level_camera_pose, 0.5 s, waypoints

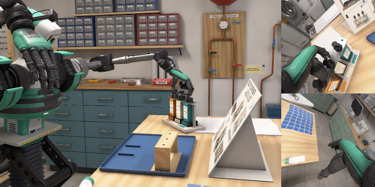R -245 99 823, 0 100 0, 68 0 -73, 96, tips 15 -12 123, 21 106 124, 4 106 125, -13 107 122, -28 104 102. L 194 278 1619, 0 100 0, -97 -1 25, 46, tips 15 -16 124, 24 -77 126, 7 -77 126, -9 -40 66, -21 -39 59. Camera 435, 0 16 99, 100 2 0
R439525456500600500568500427096t500500500i500500500m500500500r500500500l500500500 L549569655500600500403499525046t500500500i500500500m500500500r500500500l500500500

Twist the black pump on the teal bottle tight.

L549571655500600500403500525035t500495500i500506500m500506500
